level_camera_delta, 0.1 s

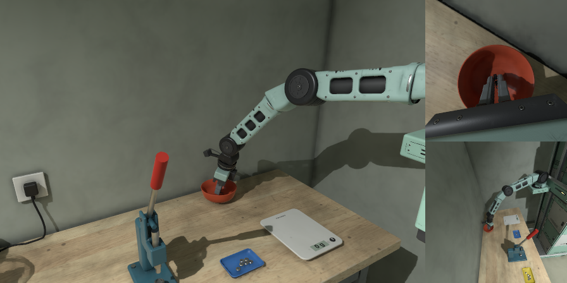R 18 622 1092, -22 95 21, 32 -13 94, 9. Camera 663, 0 36 93, 100 1 0

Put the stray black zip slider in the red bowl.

R500514500500500500491
